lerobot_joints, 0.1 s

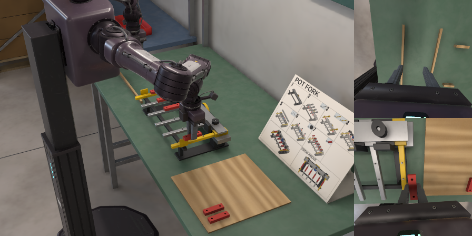R joints 84 85 -107 130 -73 -15 -45, 302 -320 124, 0 0 -100, -3 -100 0, 19. L joints 111 75 -128 112 -72 -2 30, 395 368 149, 0 1 -100, 100 -9 0, 54. Torso joints 858. Base. Camera -395 -1476 1084, 40 73 -55, 87 -50 -3
{"right_j1.pos": 84.2, "right_j2.pos": 84.6, "right_j3.pos": -106.6, "right_j4.pos": 130.4, "right_j5.pos": -73.2, "right_j6.pos": -14.9, "right_j7.pos": -44.6, "right_grip.pos": 17, "left_j1.pos": 111.0, "left_j2.pos": 74.5, "left_j3.pos": -128.2, "left_j4.pos": 111.8, "left_j5.pos": -71.5, "left_j6.pos": -1.7, "left_j7.pos": 29.9, "left_grip.pos": 49, "t1.pos": 858.5, "forward.pos": 0.0, "left.pos": 0.0, "turn_left.pos": 0.0}

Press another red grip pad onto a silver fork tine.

{"right_j1.pos": 87.4, "right_j2.pos": 72.2, "right_j3.pos": -109.9, "right_j4.pos": 130.4, "right_j5.pos": -73.4, "right_j6.pos": -15.1, "right_j7.pos": -31.2, "right_grip.pos": 0, "left_j1.pos": 110.9, "left_j2.pos": 74.6, "left_j3.pos": -128.3, "left_j4.pos": 111.9, "left_j5.pos": -71.4, "left_j6.pos": -1.8, "left_j7.pos": 29.9, "left_grip.pos": 49, "t1.pos": 859.1, "forward.pos": 0.0, "left.pos": -0.1, "turn_left.pos": 0.0}
